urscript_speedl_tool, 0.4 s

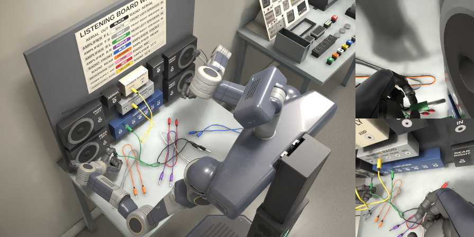R 65 1292 1116, -31 43 -85, -55 65 53, 13, tips 18 27 106, 17 66 108, 7 43 74, -10 40 66, -21 39 60. L -239 1469 965, 42 1 91, -15 -98 8, 2, tips 16 -34 106, 20 -56 108, 7 -46 62, -10 -43 55, -22 -42 51. Base. Camera 1571, 2 79 62, 100 -2 0

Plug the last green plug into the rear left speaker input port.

speedl(in_tool([0.000, 0.000, 0.000, 0.00, 0.00, 0.00]), a=5) # right
rq_move(222) # right
set_thumb([0.000, 0.000, 0.000]) # right
set_index([0.000, 0.000, 0.000]) # right
set_middle([0.000, 0.000, 0.000]) # right
set_ring([0.000, 0.000, 0.000]) # right
set_little([0.000, 0.000, 0.000]) # right
speedl(in_tool([-0.002, 0.002, -0.001, -0.02, -0.01, -0.02]), a=5) # left
rq_move(255) # left
set_thumb([0.000, 0.000, 0.000]) # left
set_index([0.000, 0.000, 0.000]) # left
set_middle([0.000, 0.000, 0.000]) # left
set_ring([0.000, 0.000, 0.000]) # left
set_little([0.000, 0.000, 0.000]) # left
set_base([0.000, 0.000, 0.000])
